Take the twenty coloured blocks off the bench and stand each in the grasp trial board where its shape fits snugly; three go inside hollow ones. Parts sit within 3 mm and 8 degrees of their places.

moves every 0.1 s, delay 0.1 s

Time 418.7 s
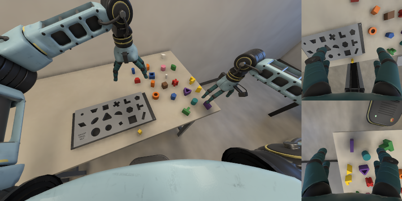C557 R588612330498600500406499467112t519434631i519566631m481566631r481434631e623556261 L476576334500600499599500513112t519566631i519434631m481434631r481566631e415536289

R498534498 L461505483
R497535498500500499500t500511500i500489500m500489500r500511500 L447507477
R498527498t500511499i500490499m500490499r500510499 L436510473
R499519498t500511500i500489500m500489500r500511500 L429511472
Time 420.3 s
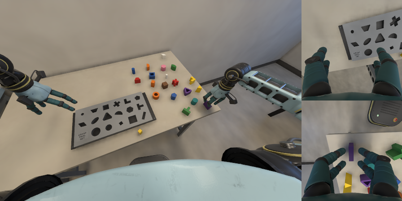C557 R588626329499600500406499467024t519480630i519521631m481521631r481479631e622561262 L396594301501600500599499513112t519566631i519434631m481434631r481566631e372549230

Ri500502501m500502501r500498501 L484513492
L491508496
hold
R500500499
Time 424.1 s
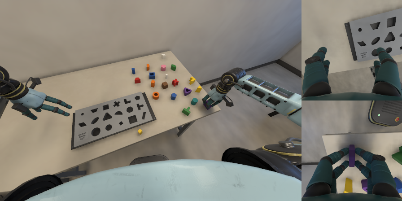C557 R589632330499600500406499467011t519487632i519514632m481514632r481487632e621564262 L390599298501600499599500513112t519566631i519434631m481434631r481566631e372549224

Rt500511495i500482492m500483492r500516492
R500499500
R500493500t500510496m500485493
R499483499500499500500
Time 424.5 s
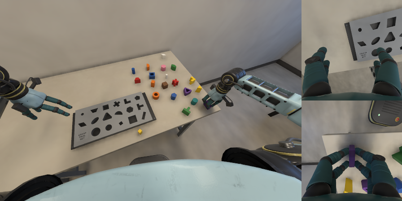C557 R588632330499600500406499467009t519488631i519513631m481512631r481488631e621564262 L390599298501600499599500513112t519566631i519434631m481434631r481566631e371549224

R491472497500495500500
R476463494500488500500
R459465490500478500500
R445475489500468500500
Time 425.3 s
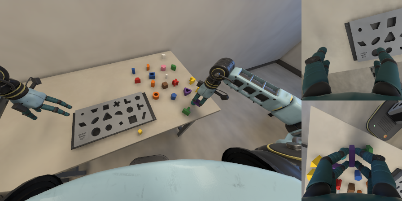C557 R565619325499600500434499425009t519488631i519513631m481513631r481488631e617570269 L390599298501600499599500513112t519566631i519434631m481434631r481566631e372549224

R448502488500456500500
R451501490500456500500
R453500492500456500500
R454500491500456501500e475507527
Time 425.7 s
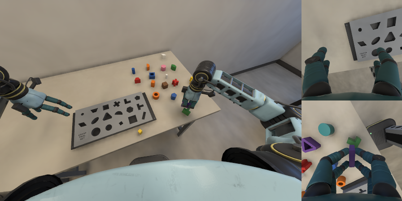C557 R548619322500600499480499402009t519488631i519513631m481513631r481488631e609578277 L390599298501600499599500513112t519566631i519434631m481434631r481566631e372549224

R454500491500456501500e475502528
R453500491500456501500e474495530
R453499491500456500500e470497530
R452499490500456500500e468494530
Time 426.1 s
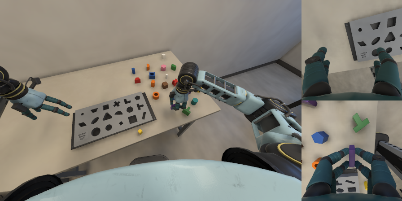C557 R532619319500600499530499405009t519488631i519513631m481513631r481488631e601580286 L390598298501600499599500513112t519566631i519434631m481434631r481566631e372549224

R452500489500456501500e467493528
R451500490500456501500
R447500490500456501500
R442499489500456501500
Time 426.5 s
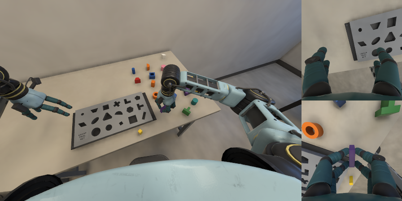C557 R516620316501600499573498432009t519488631i519513631m481513631r481488631e590578296 L390599298501600499599500513112t519566631i519434631m481434631r481566631e372549224

R440501488500459501500
R442505487500464501500
R452510489500473501500
R467514492500482501500
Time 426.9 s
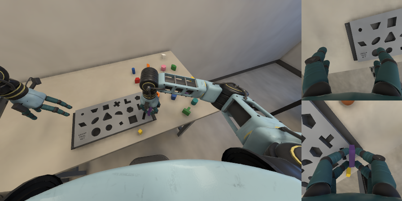C557 R496621313502600499596498472009t519488631i519513631m481513631r481488631e573578303 L390599298501600499599500513112t519566631i519434631m481434631r481566631e372549223

R481514495501490501500
R493511496
hold
R501503498500500501500
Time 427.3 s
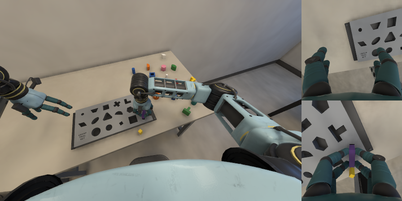C557 R490625311502600499599498484009t519488631i519513631m481513631r481488631e565579304 L390599298501600499599499513112t519566631i519434631m481434631r481566631e372549224

hold
hold
hold
hold
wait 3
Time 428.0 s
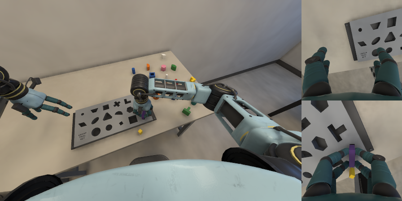C557 R490626311501600499599499484009t519488631i519513631m481513631r481488631e565579304 L390599298501600499599499513112t519566631i519434631m481434631r481566631e372549224

hold
hold
R502499500
hold
hold
R501499499t500509496i500483492m500484492
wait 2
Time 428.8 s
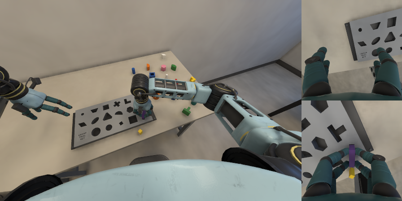C557 R490626311501600499599499484009t519488631i519513631m481512631r481488631e565579304 L390599298501600499599499513112t519566631i519434631m481434631r481566631e372549223

R500501499499499499500
R500503499499498498500
R500505499
R500506499
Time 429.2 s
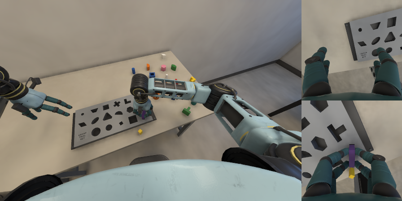C557 R490626311502600498599498485009t519488631i519513631m481512631r481488631e564579304 L390599298501600499599499513112t519566631i519434631m481434631r481566631e372549224

R501505499
hold
hold
hold
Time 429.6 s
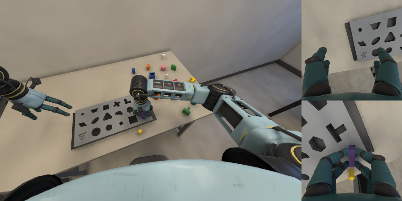C557 R489628311503600498599497486009t519488631i519513631m481512631r481488631e564580304 L390599298501600499599499513112t519566631i519434631m481434631r481566631e372549224

hold
R501504499
R501508499
R501510499
R501509499
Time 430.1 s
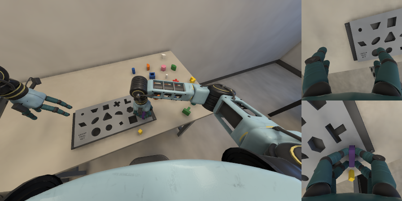C557 R489629311503600498599497486009t519488631i519513631m481512631r481488631e564580303 L390599298501600499599499513112t519566631i519434631m481434631r481566631e372549224

R501506499
hold
hold
hold
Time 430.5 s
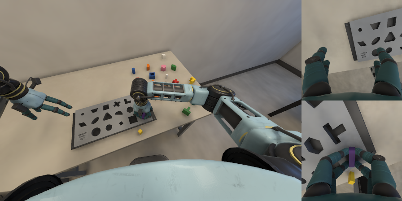C557 R489631311503600498599497486009t519488631i519513631m481512631r481488631e564581303 L390599298501600499599499513112t519566631i519434631m481434631r481566631e372549224

Rt500507498i500487495m500488495r500511496
R501500499t500502499i500496498m500496498r500504498
Rt500499500i500501500m500501500r500499500
R501499499t500497500i500503500m500503500r500497500
Rt500495500i500505500m500505500r500495500
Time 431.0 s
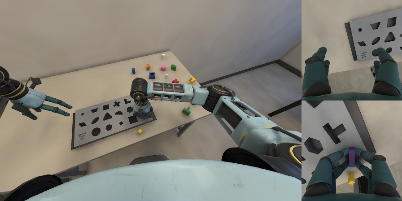C557 R489631311503600498599497486011t519487631i519515631m481514631r481486631e564581303 L390599298501600499599499513112t519566631i519434631m481434631r481566631e372549224

R502496499t500491500i500508500m500508500r500492500
R503487499t500493500i500506500m500506500
R508476500500498500500
R524468502500493501500i500501500r500498500
